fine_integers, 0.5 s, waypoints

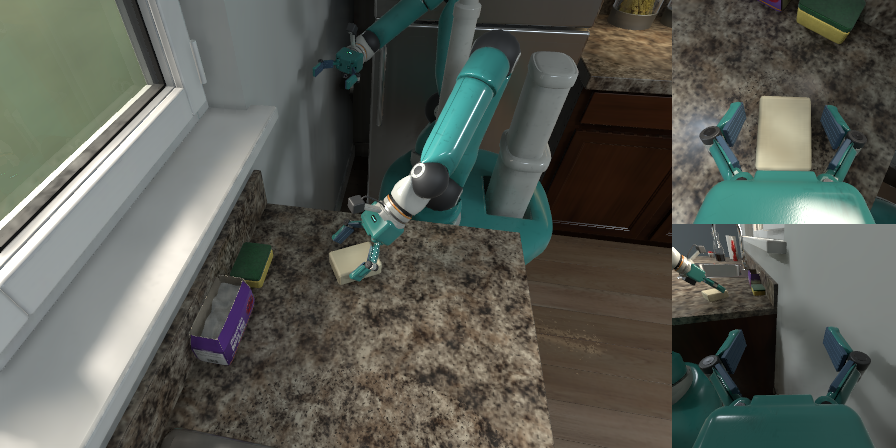R 390 -53 155, 34 94 -7, 94 -33 11, 96. L 253 487 43, 62 36 -69, 50 -87 0, 94. Camera 154 1002 688, 15 -68 -72, -98 -19 -3
38966,-5323,15521,-14804,-11692,-14947,9599,25285,48731,4294,-26263,-7034,-11155,9366

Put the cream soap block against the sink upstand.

38977,-5321,15520,-14800,-11694,-14951,9600,25265,48716,2022,-26265,-7028,-11158,7485
